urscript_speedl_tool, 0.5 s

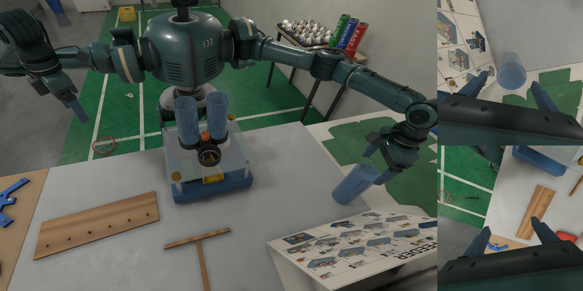R -399 357 434, 0 100 0, 76 0 -65, 86. L 473 489 340, 0 100 0, 17 0 99, 92. Base. Camera 693, 1 76 65, 100 -1 0

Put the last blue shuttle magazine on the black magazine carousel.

speedl(in_tool([0.000, 0.000, 0.000, 0.00, 0.00, 0.00]), a=5) # right
rq_move(55) # right
speedl(in_tool([-0.005, 0.010, 0.055, 0.00, 0.00, 0.00]), a=5) # left
rq_move(42) # left
set_base([0.000, 0.000, 0.000])
